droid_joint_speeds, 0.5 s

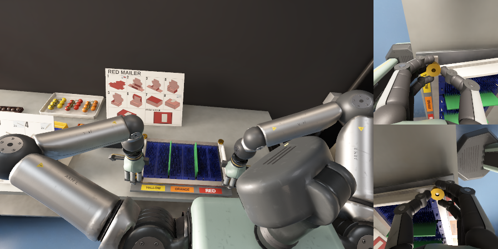R joints 127 16 -119 129 -57 13 26, 395 -63 46, 7 -1 -100, -99 14 -7, 23, tips 0 -18 145, 23 8 144, 0 23 147, -23 10 145. L joints 135 66 -134 133 -76 8 -36, 401 330 46, 6 0 -100, 99 -12 6, 24, tips 0 17 142, 23 -11 145, 0 -25 146, -23 -9 143. Torso joints 670. Base. Camera -83 214 806, 73 -9 -68, -2 -99 11

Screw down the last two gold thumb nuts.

[-0.12, 0.06, 0.13, 0.01, -0.17, -0.04, 2.11, 0.93, 0.000, 0.005, -0.001, 0.000, 0.000, 0.000, 0.000, -0.002, 0.000, 0.000, -0.002, -0.001, 0.04, -0.01, -0.04, 0.02, 0.02, 0.01, -2.11, 0.94, 0.000, -0.010, -0.003, 0.000, 0.012, -0.001, 0.000, 0.014, -0.003, 0.000, 0.008, 0.000, -0.002, 0.000, 0.000, 0.000]
